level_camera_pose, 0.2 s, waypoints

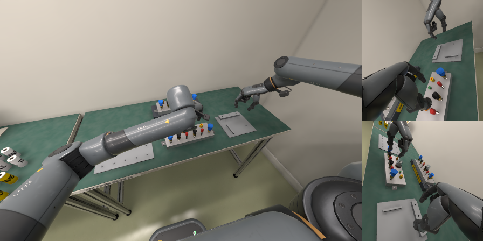R 327 396 504, -4 100 2, -88 -4 47, 29, tips 17 15 123, 26 77 125, 6 44 75, -13 40 67. L 64 401 395, 3 100 4, -45 4 -89, 25, tips 17 -18 123, 26 -75 125, 6 -44 74, -13 -41 66. Base. Head -14 45. Camera 536, 0 71 71, 100 0 0
R582599376496600502412496547029t500500500i500500500m500500500r500500500 L516600349503600504455504411025t500500500i500500500m500500500r500500500 B500500500 E500500

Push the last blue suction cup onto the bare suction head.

R582599376496600502412496548029m500500499 L504599344502600503455503411025
